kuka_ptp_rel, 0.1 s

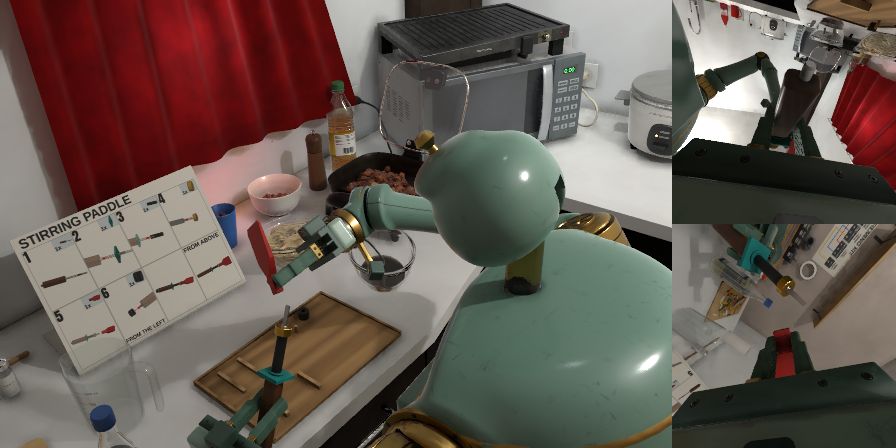R joints 62 43 -50 120 110 -43 32, 437 -4 1220, 17 97 -17, -72 24 65, 21. L joints 15 33 -20 106 -70 75 -104, 392 93 1070, 0 -99 16, 100 1 1, 26. Torso joints 380. Base. Camera -174 564 1801, 56 -65 -51, -79 -61 -8

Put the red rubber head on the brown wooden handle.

R: PTP_REL {A1 -1.77, A2 -0.56, A3 1.53, A4 0.35, A5 0.92, A6 0.15, A7 -5.37}
R: GRIP(0.3)
L: GRIP(0.2)
